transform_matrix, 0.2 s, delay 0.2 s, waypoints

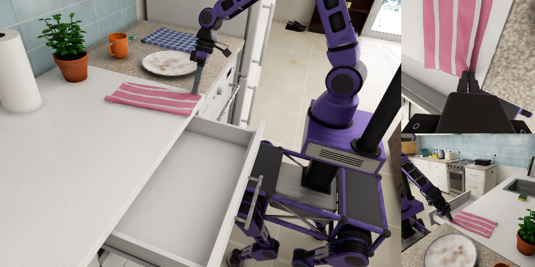R 500 119 935, 3 40 -92, 16 -91 -39, 2. Camera 191 965 1462, 24 -74 -63, -93 -35 6
matrix: 0.986 0.164 0.030 0.500 0.139 -0.906 0.400 0.119 0.093 -0.390 -0.916 0.935; gripper: 0.002

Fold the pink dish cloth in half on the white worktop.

matrix: 0.987 0.161 0.024 0.499 0.131 -0.874 0.468 0.119 0.096 -0.459 -0.883 0.935; gripper: 0.000
